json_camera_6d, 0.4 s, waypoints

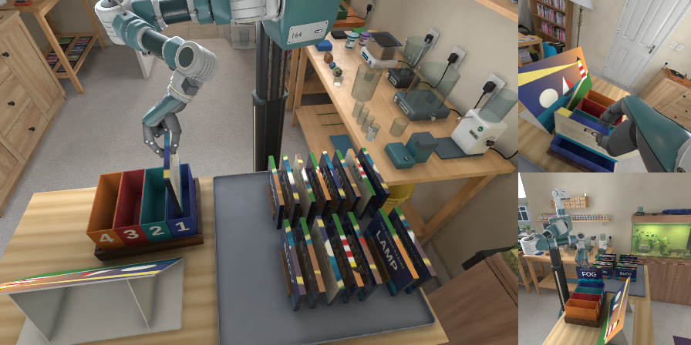R -229 -55 671, 3 85 53, -98 13 -15, 9, tips 15 34 124, 24 58 126, 6 58 125, -11 43 56, -22 42 51. Base. Camera 757, 1 -65 -76
{"arm": {"position": [-0.229, -0.055, 0.671], "rotation": [0.198, 0.512, -0.836, -0.980, 0.131, -0.151], "gripper": 0.009, "thumb": [0.015, 0.034, 0.124], "index": [0.024, 0.058, 0.126], "middle": [0.006, 0.058, 0.125], "ring": [-0.011, 0.043, 0.056], "little": [-0.022, 0.042, 0.051]}, "base": [0.000, 0.000, 0.000]}

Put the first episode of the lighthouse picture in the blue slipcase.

{"arm": {"position": [-0.220, -0.052, 0.681], "rotation": [0.189, 0.491, -0.850, -0.982, 0.114, -0.152], "gripper": 0.000, "thumb": [0.016, 0.047, 0.120], "index": [0.023, 0.051, 0.123], "middle": [0.005, 0.052, 0.122], "ring": [-0.011, 0.043, 0.056], "little": [-0.022, 0.042, 0.051]}, "base": [0.000, 0.000, 0.000]}
